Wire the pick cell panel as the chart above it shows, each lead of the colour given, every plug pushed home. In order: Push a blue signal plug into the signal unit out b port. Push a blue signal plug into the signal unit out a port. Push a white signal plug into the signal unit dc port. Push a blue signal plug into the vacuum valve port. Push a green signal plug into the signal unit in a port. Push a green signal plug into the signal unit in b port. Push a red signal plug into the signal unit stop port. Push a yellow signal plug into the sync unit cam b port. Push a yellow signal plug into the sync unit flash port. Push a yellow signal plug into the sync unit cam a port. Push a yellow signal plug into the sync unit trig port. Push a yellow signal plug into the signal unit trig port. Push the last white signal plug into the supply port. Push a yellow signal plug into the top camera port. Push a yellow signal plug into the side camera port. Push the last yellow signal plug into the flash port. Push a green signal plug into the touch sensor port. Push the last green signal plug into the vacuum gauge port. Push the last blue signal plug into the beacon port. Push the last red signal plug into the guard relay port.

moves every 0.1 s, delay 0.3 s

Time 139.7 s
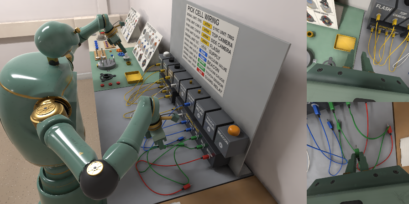C535 R504659396522597512532504405011e466609326 L452625560549587510526497404022e369612576

R533474503502500493500
R536489502504500486500
R542501500505500483500
R547506500505500482500
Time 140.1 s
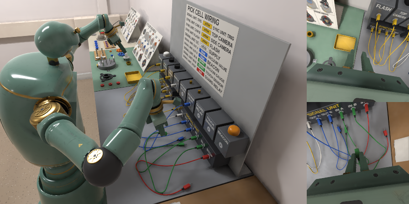C535 R511641399523596513532505405011e469602331 L452625560549587510526497404022e369612576

R543507500505500483500
R535506500505500484500
R530504501503500489500
R528503503
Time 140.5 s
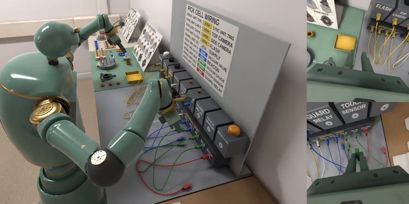C535 R529642399544588519533504406011e469608330 L452625560549587510526497404022e369612576

R523502505
R515502504
R507501501501500499500
hold
